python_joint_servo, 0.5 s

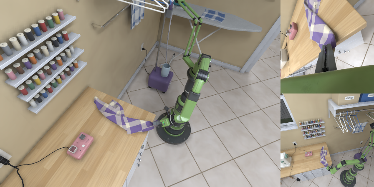R joints -46 65 89 -97 57 -8, 472 236 812, 67 -38 -64, -74 -45 -50, 2. Camera 816 718 1866, -26 -56 -78, -94 35 6
arm.servo_j([-0.801, 1.134, 1.562, -1.701, 0.988, -0.136])
arm.gripper.move(0.002)

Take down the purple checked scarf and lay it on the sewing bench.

arm.servo_j([-0.809, 1.160, 1.558, -1.575, 0.787, -0.342])
arm.gripper.move(0.000)
